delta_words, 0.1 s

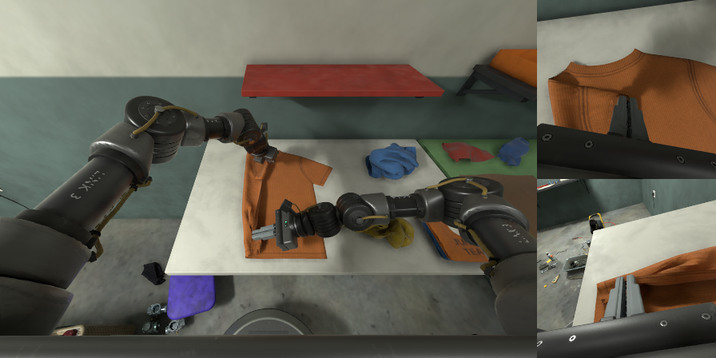R -35 554 258, -89 45 0, 0 0 100, 4. L 2 557 601, 24 85 47, 89 0 -46, 3. Base. Head 0 49. Camera 1392, 0 75 66, 100 0 0

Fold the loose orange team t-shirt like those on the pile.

R right 2 down 2 near 1 tipaway 0 close 2 L right 2 down 4 cw 1 close 1 B500500500
